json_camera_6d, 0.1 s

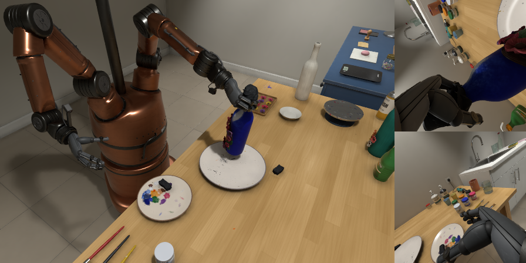R -301 62 793, 94 15 31, 9 76 -64, 81, tips 13 -10 103, 18 89 104, 3 89 105, -11 90 102. L 186 -84 815, 92 34 21, 9 -70 71, 33, tips 19 0 104, 20 -43 104, 5 -48 98, -11 -47 97. Camera 739, 1 -78 -63
{"right": {"position": [-0.301, 0.062, 0.793], "rotation": [0.329, -0.634, -0.700, 0.090, 0.759, -0.645], "gripper": 0.081, "thumb": [0.013, -0.010, 0.103], "index": [0.018, 0.089, 0.104], "middle": [0.003, 0.089, 0.105], "ring": [-0.011, 0.090, 0.102]}, "left": {"position": [0.186, -0.084, 0.815], "rotation": [-0.391, 0.634, 0.667, 0.091, -0.695, 0.713], "gripper": 0.033, "thumb": [0.019, 0.000, 0.104], "index": [0.020, -0.043, 0.104], "middle": [0.005, -0.048, 0.098], "ring": [-0.011, -0.047, 0.097]}}

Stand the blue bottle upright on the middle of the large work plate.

{"right": {"position": [-0.301, 0.062, 0.793], "rotation": [0.329, -0.634, -0.700, 0.091, 0.759, -0.645], "gripper": 0.081, "thumb": [0.013, -0.010, 0.103], "index": [0.018, 0.089, 0.104], "middle": [0.003, 0.089, 0.105], "ring": [-0.011, 0.090, 0.102]}, "left": {"position": [0.169, -0.085, 0.807], "rotation": [-0.350, 0.622, 0.701, 0.086, -0.723, 0.685], "gripper": 0.018, "thumb": [0.015, -0.007, 0.104], "index": [0.017, -0.032, 0.098], "middle": [0.004, -0.040, 0.093], "ring": [-0.010, -0.040, 0.093]}}
